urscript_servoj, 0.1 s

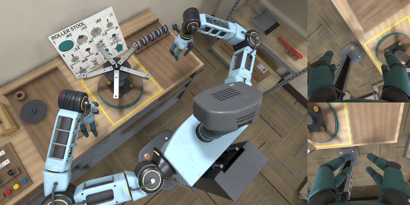R joints 102 67 -79 116 -76 107 -32, 404 -272 1126, 0 -1 -100, -12 -99 1, 36, tips 19 -26 131, 19 26 131, -19 26 131, -19 -26 131. L joints 104 68 -82 117 -75 106 15, 396 267 1127, 0 -1 -100, 80 -60 0, 112, tips 18 65 131, 19 -66 131, -19 -66 131, -19 66 131. Torso joints 731. Base. Camera 120 244 1861, 21 -29 -93, -66 -75 9
servoj([1.7748, 1.1655, -1.3834, 2.0190, -1.3331, 1.8750, -0.5570]) # right
rq_move(172) # right
set_thumb([0.019, -0.026, 0.131]) # right
set_index([0.019, 0.026, 0.131]) # right
set_middle([-0.019, 0.026, 0.131]) # right
set_ring([-0.019, -0.026, 0.131]) # right
servoj([1.8179, 1.1926, -1.4236, 2.0486, -1.3048, 1.8520, 0.2572]) # left
rq_move(0) # left
set_thumb([0.018, 0.065, 0.131]) # left
set_index([0.019, -0.066, 0.131]) # left
set_middle([-0.019, -0.066, 0.131]) # left
set_ring([-0.019, 0.066, 0.131]) # left
set_torso([0.731])
set_base([0.000, 0.000, 0.0000])

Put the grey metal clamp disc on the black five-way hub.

servoj([1.7745, 1.1630, -1.3841, 2.0169, -1.3340, 1.8752, -0.5570]) # right
set_index([0.019, 0.027, 0.131]) # right
servoj([1.8173, 1.1925, -1.4241, 2.0470, -1.3058, 1.8514, 0.2555]) # left
set_thumb([0.018, 0.066, 0.131]) # left
set_middle([-0.019, -0.065, 0.131]) # left
set_base([-0.008, 0.040, -0.1164])
